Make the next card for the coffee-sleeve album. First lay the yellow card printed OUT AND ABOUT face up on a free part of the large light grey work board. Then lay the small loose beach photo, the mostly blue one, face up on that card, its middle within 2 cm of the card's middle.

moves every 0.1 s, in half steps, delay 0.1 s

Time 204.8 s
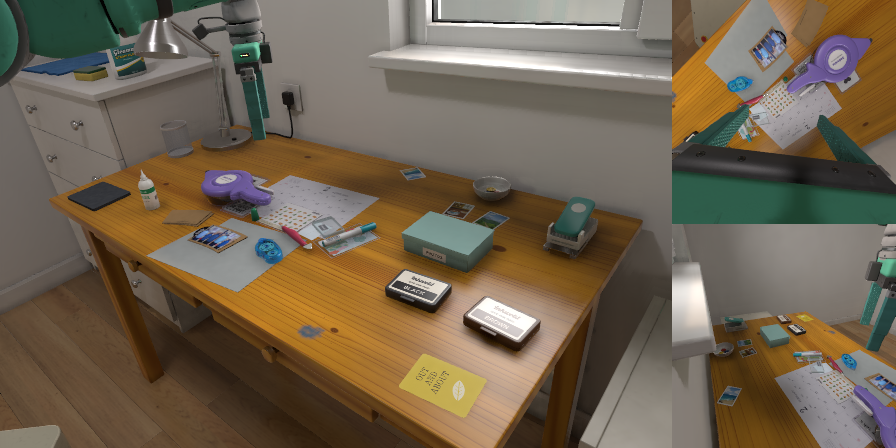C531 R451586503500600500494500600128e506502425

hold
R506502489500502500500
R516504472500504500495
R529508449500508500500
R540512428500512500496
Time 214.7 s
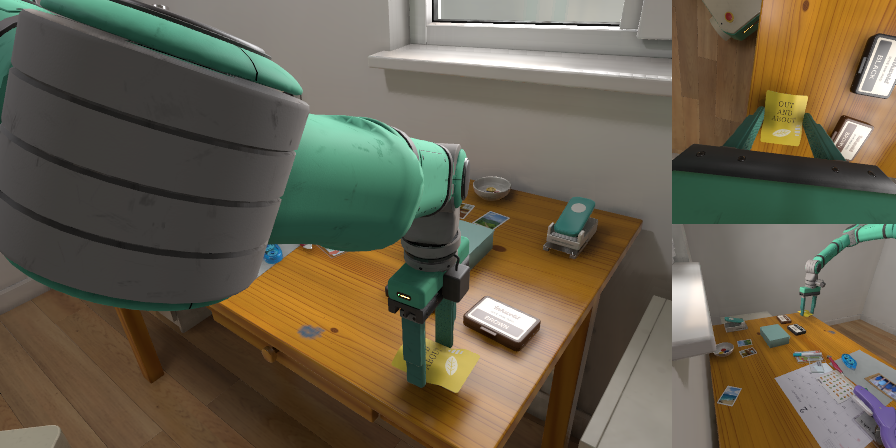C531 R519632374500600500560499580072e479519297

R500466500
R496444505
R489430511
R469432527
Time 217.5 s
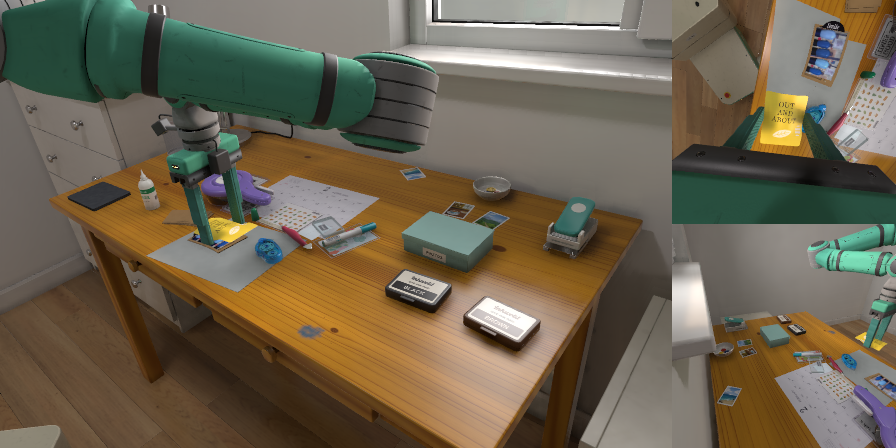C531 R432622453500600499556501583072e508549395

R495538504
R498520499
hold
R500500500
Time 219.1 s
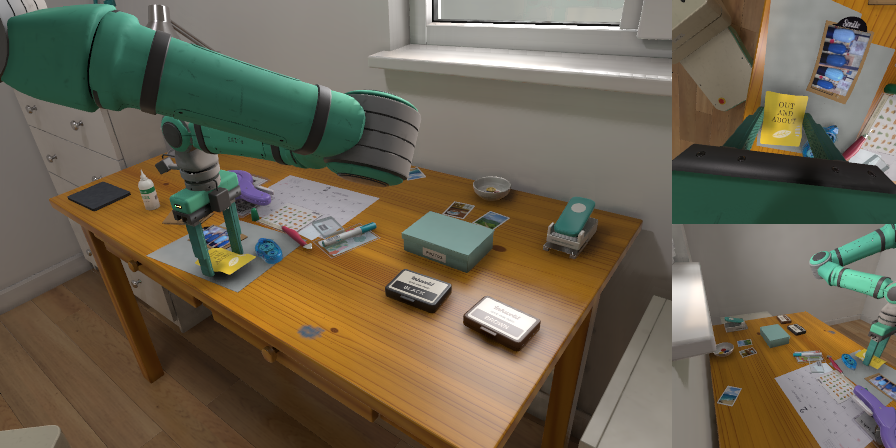C531 R429639454500600500556500583072e505557395

hold
hold
hold
hold
R500478500
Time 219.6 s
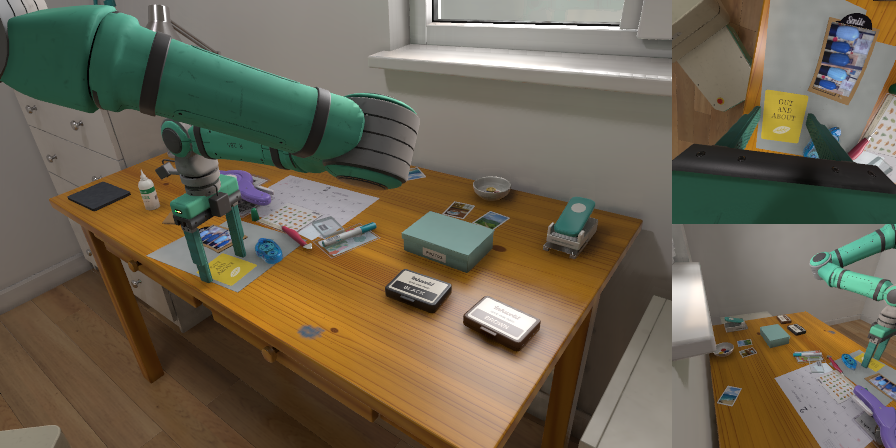C531 R429640454501600500556499583085e504558395

R500458500
R502452501e508484503
R502458501
R500474500
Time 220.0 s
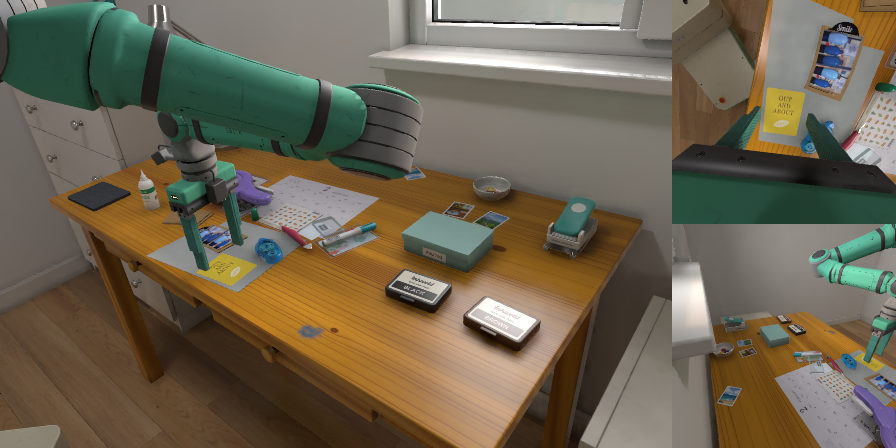C531 R429630454500600500555499583085e506554395

hold
hold
hold
R502482501500500500497
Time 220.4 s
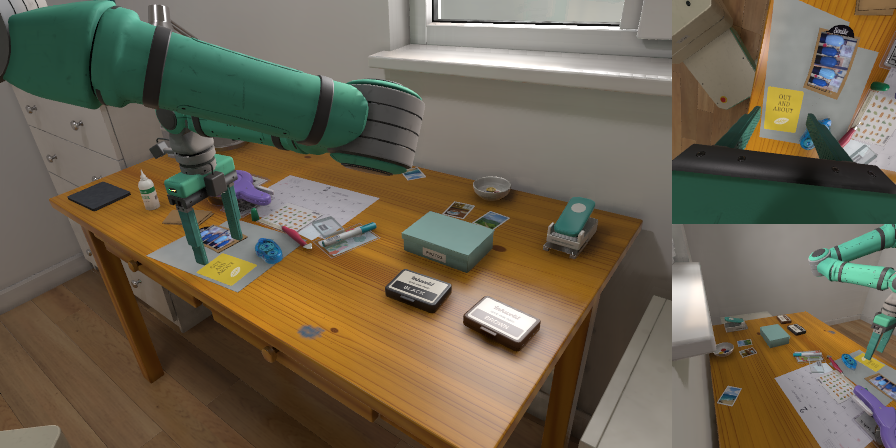C531 R429629454501600500556499583085e506554396

R507464508500500500490
R529456525500498500500
R550460540500494500494
R561472549501482496500
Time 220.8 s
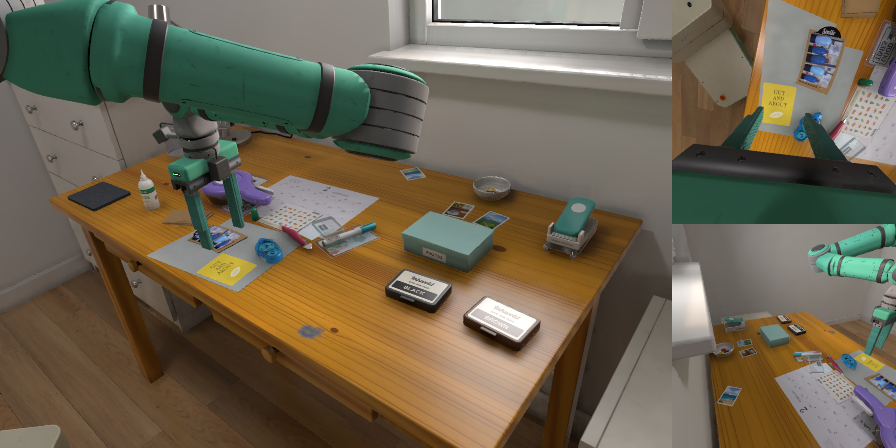C531 R435621459501600500554499584069e509547396

R562486550503472490494
R564494551504466488500e510458513
R567496551504464488494e510462507
R568498552504464488500
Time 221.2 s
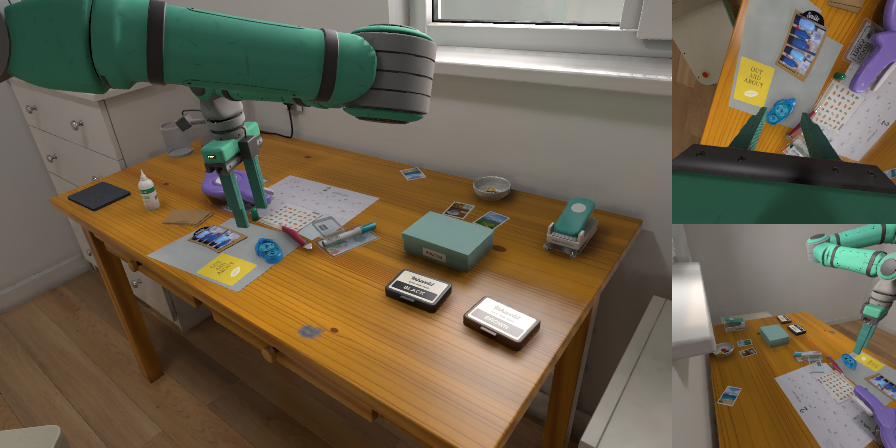C531 R449619470508600503532494595057e511537399

R568498552504466488494
R566498553506466489500
R564498551506464489494
R564498551505464486500
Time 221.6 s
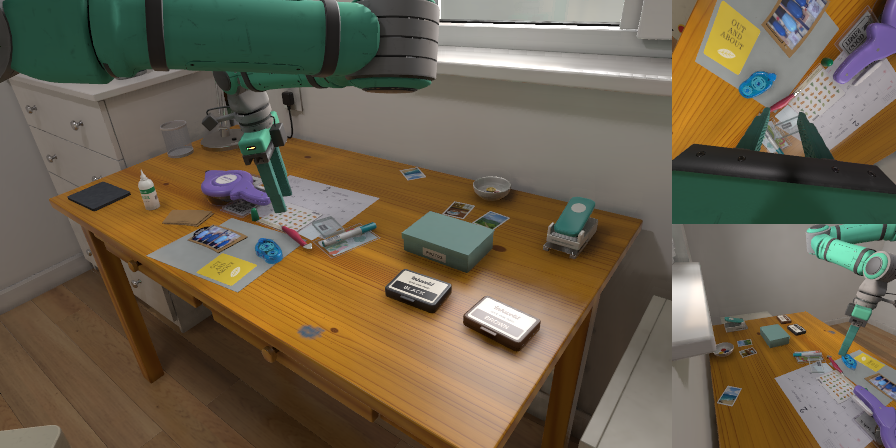C531 R463619481514599509505490599045e513528401

R564498551505466486494
R563498553506466489500
R563498553506464489494
R563498553504464488500
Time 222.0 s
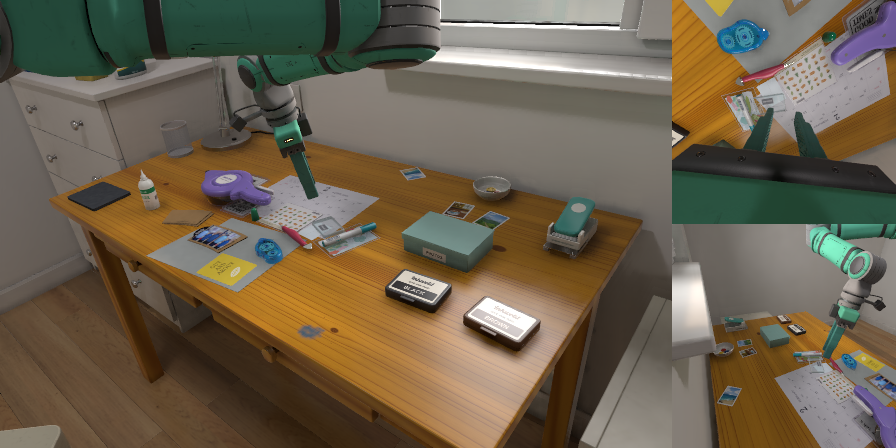C531 R478619492520597517478487597033e513522402

R563498553504466488494
R564498551506466489500
R566498553507464488494
R564496554505464486500e500490503
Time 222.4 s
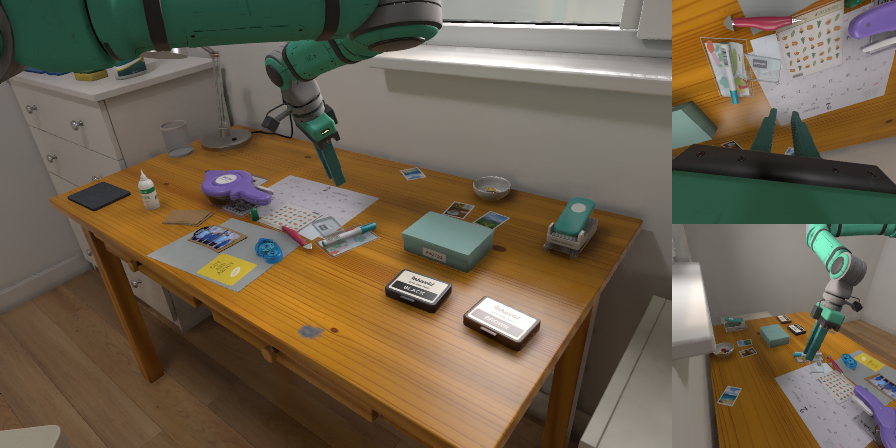C531 R492618503522594526452488587021e513517403

R561496552504466488495
R560498551506466489500
R558500549506464489500
R560502551504464488500
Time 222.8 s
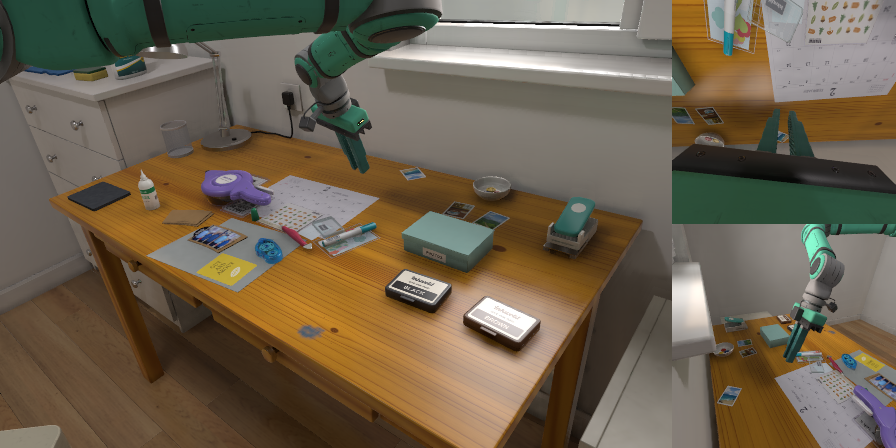C531 R505618514522591534430490571016e513515405

R560506553505466486500
R557510557504466488500
R559512558506466489500
R557516561506466489500
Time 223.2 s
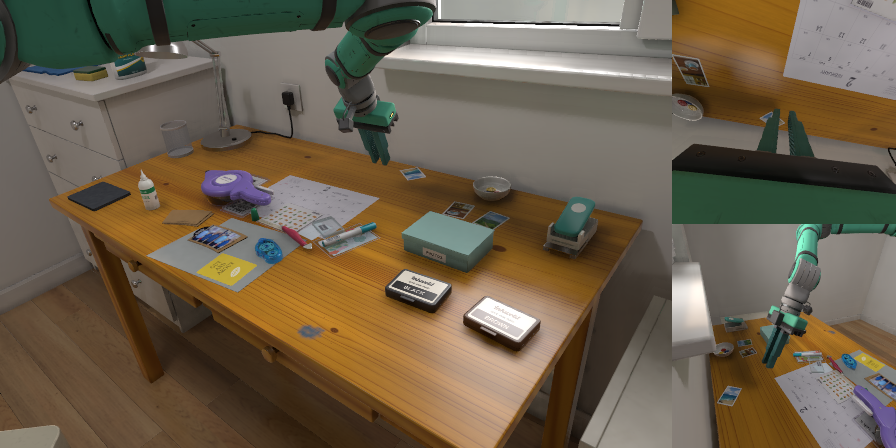C531 R518620527520588542413496549016e512516410

R557520557506472489500
R559528561503484492500
R559534561501494498500
R543530553
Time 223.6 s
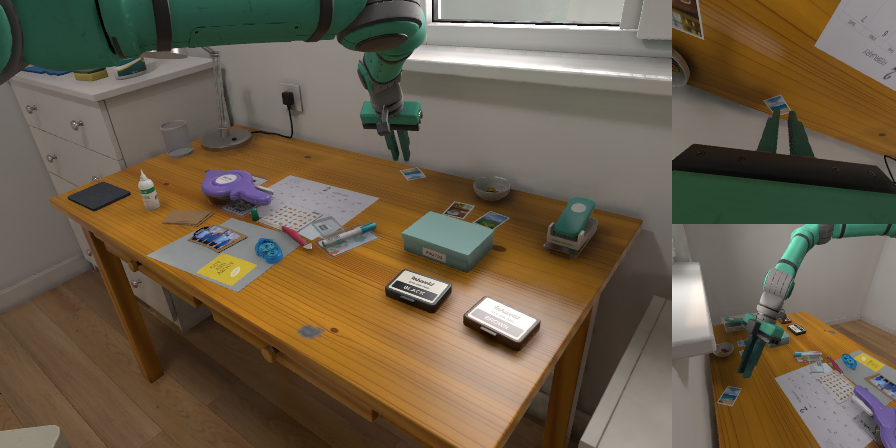C531 R531626540517587547407499536016e508523420

R530520536
R513510520
R502504507
hold
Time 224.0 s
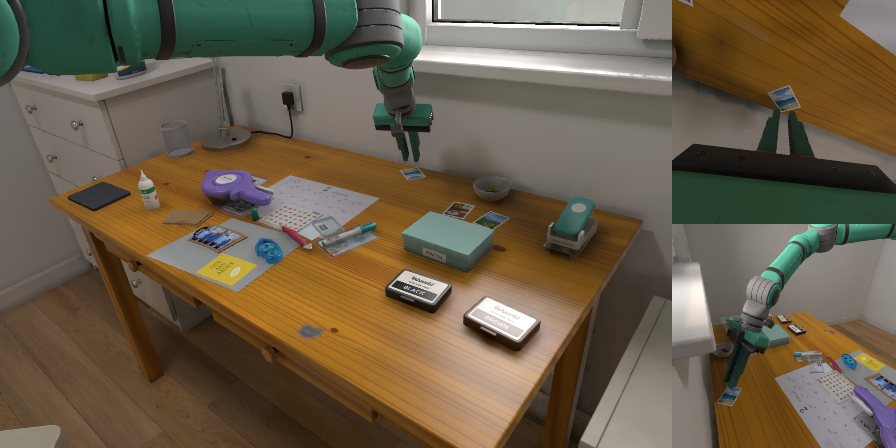C531 R535628545517587547407499537016e505527425

hold
R502516504500500500496
R504534511
R503542512
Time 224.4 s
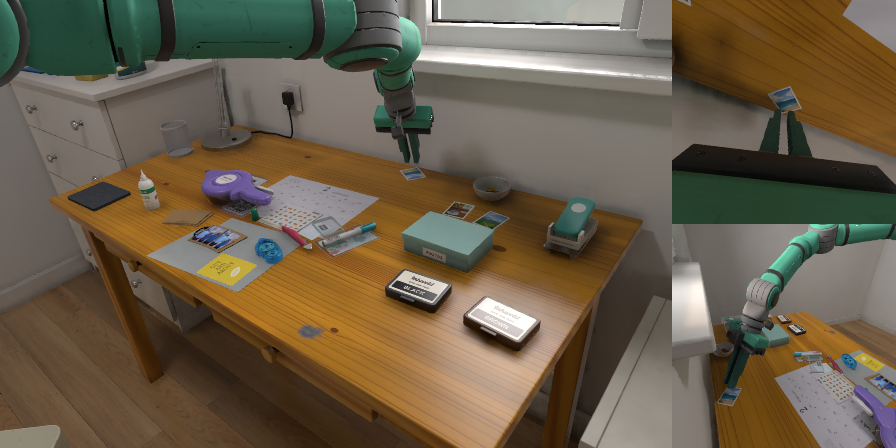C531 R536632546517587547407499536012e503530427

R504536511
R502528507
R500518503
R500510500
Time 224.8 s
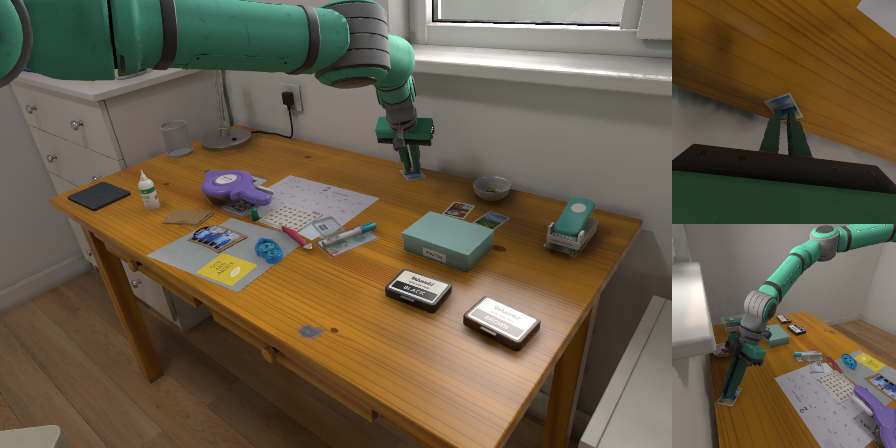C531 R536638547517587547407499536012e500535430

R501506498
R499506492498506499500
R498506483494512501500
R496506469492518504500
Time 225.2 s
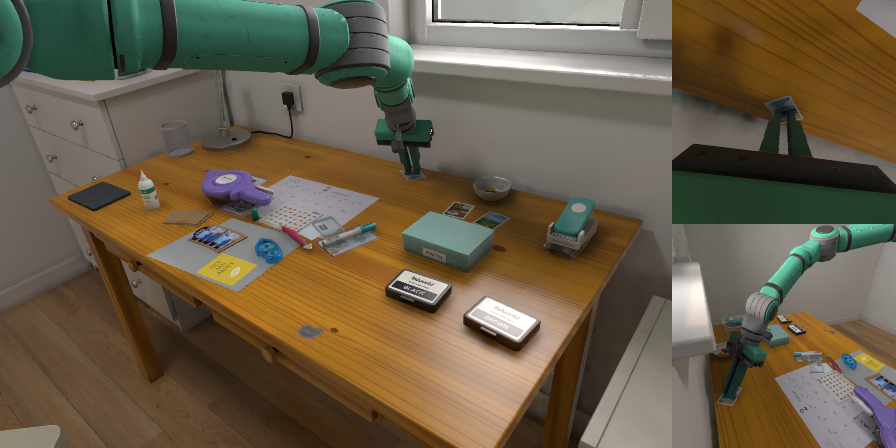C531 R536639546519587545409500540012e501534430

R495506461491522506500
R496506469493514502500
hold
R500504497
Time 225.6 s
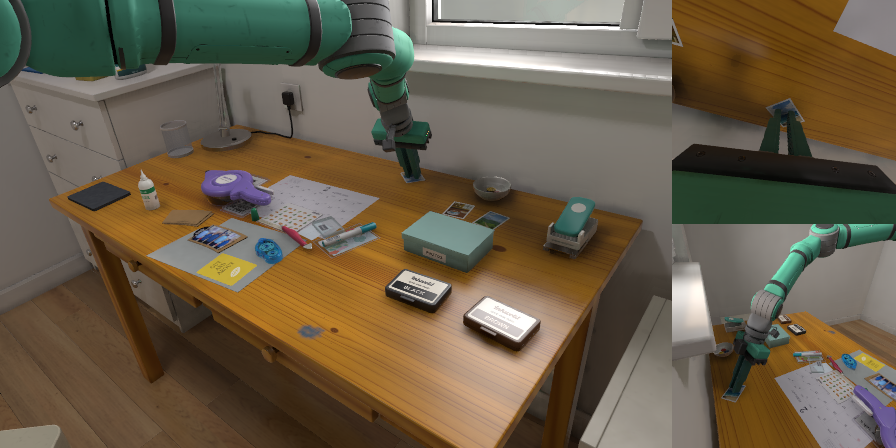C531 R536639541522589540413500549012e502531428

hold
R498504499
R498504496499504502500
R496504479495514504500
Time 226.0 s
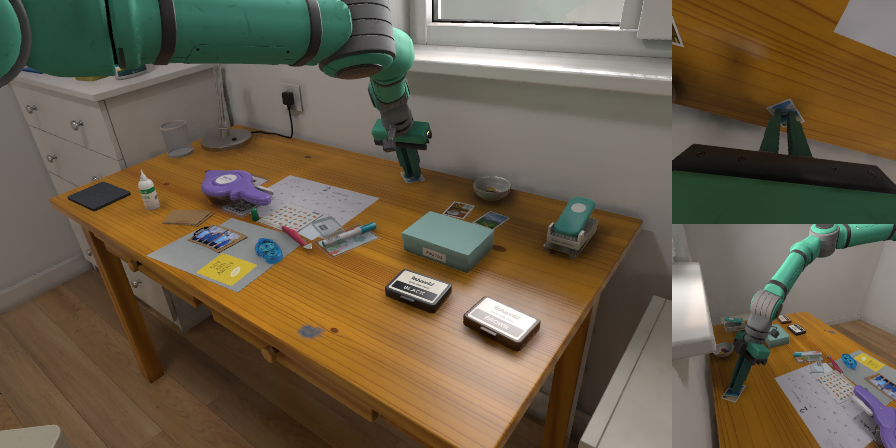C531 R536639540522589539414499550012e502531428

R492504458490522507500
R493504444488528509500
R494504445488530509500
R497504468491520506500
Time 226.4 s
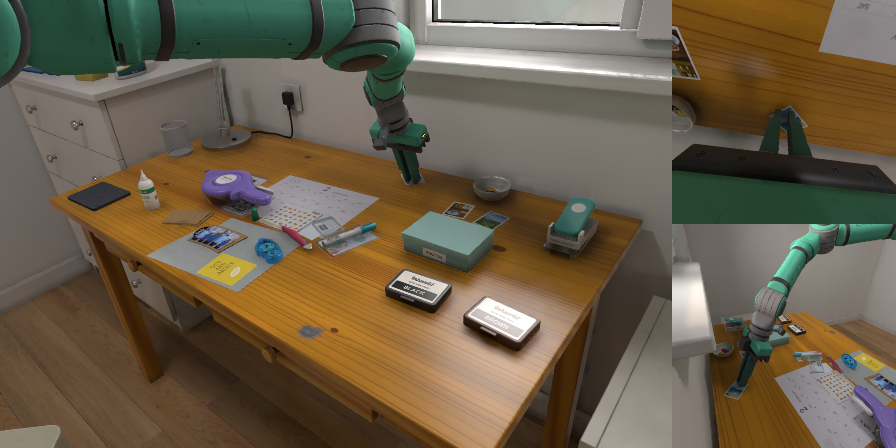C531 R534639531524593529425499566012e504527426

R499502489496506502500
hold
hold
hold
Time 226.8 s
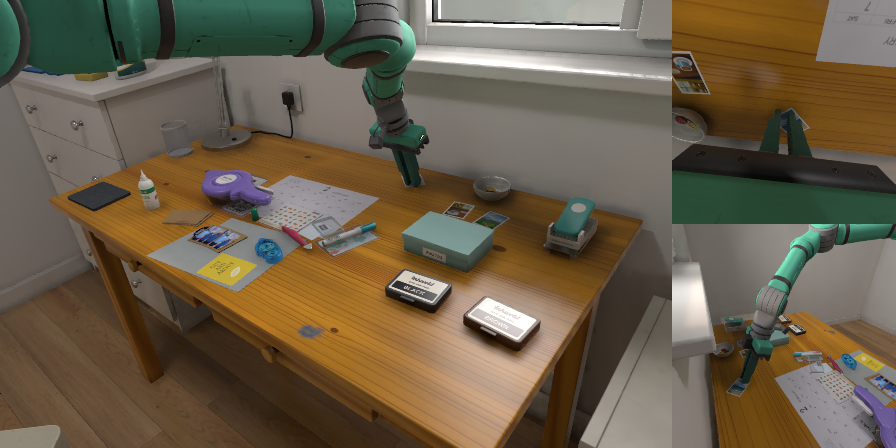C531 R534639529524593526427499568012e504527426

hold
R500492500500508500500
R500482500500516500519
R502474504500526500500
R504478505500534500521
R504484511501536498500
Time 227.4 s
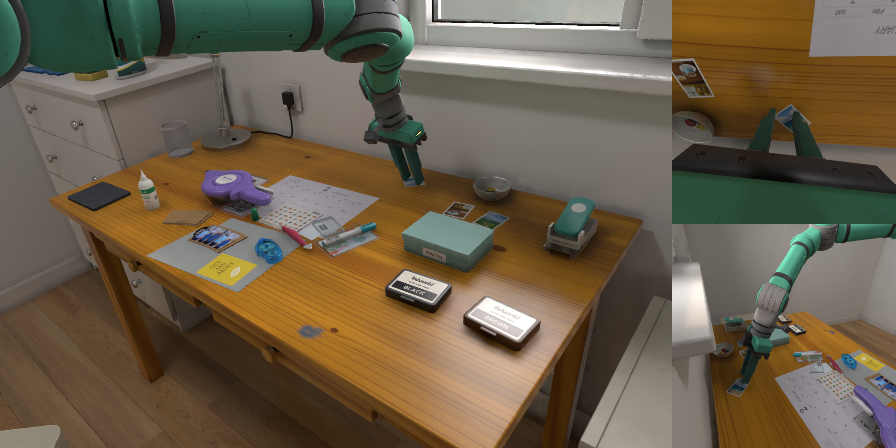C531 R534635529527594523438499578046e503524429

R506488515500536497519
R508492516500536497500
R508496516501538498514
R507498518501538498500
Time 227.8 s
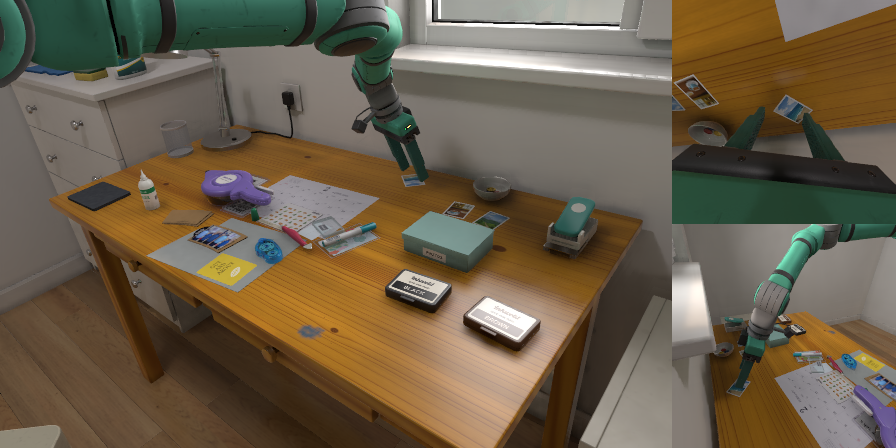C531 R536633532534593514461500592083e498525438

R505498516500536500500
R503498515498536499500
R505498514500534497500
R503498510501520498500
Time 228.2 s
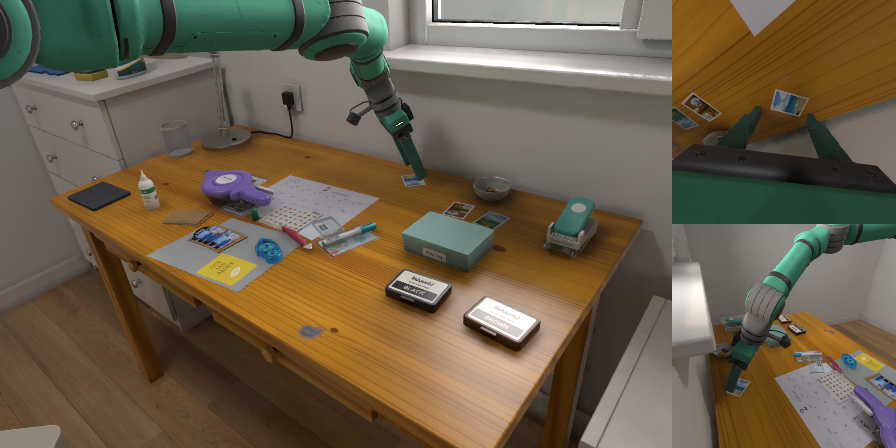C531 R536633536536593504488500599084e490528448

hold
hold
hold
R500510497
